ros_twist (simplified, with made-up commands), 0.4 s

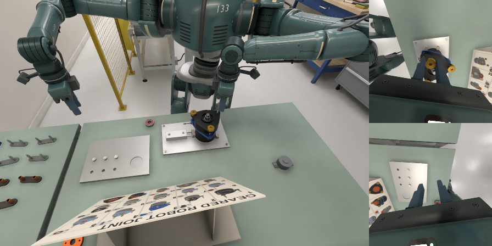R 450 -388 192, 1 0 -100, -80 -59 0, 33. L 302 114 168, 1 1 -100, 100 1 1, 25. Base. Camera 781 85 605, -63 -15 -76, -22 97 -1

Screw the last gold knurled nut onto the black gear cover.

right_twist: {linear: {x: 0.000, y: 0.000, z: 0.000}, angular: {x: 0.00, y: 0.00, z: 0.00}}
right_gripper: {position: 0.033}
left_twist: {linear: {x: -0.038, y: -0.026, z: -0.053}, angular: {x: 0.00, y: 0.01, z: 0.47}}
left_gripper: {position: 0.015}
cmd_vel: {linear: {x: 0.000, y: 0.000}, angular: {z: 0.000}}
